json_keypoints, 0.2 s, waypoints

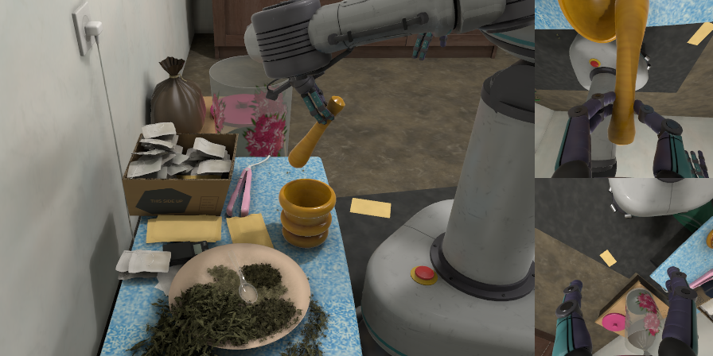R 260 -171 283, 0 0 -100, 0 100 0, 83, tips 0 -50 96, 8 49 97, -8 49 97. L 290 125 234, -46 -35 -82, 61 -79 -1, 15, tips 0 13 95, 8 -13 97, -8 -13 96. Camera -193 777 643, 57 -60 -56, -72 -69 0
{"right": {"points": [260.3, -171.4, 403.3, 260.3, -222.9, 283.3, 260.3, -119.7, 283.3], "thumb": [0.0, -49.8, 96.1], "index": [7.6, 49.0, 96.9], "middle": [-7.6, 49.0, 96.9]}, "left": {"points": [344.5, 167.0, 331.8, 300.3, 111.6, 233.4, 278.8, 139.2, 233.7], "thumb": [0.0, 13.5, 95.1], "index": [7.6, -12.9, 96.6], "middle": [-7.6, -12.9, 96.4]}}

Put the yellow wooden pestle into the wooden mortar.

{"right": {"points": [260.3, -171.2, 403.3, 260.3, -222.8, 283.3, 260.3, -119.6, 283.3]}, "left": {"points": [317.9, 185.8, 329.0, 267.3, 135.5, 231.9, 254.7, 151.8, 232.3], "thumb": [0.0, -10.7, 80.7], "index": [7.6, 7.5, 87.2], "middle": [-7.6, 7.8, 85.7]}}
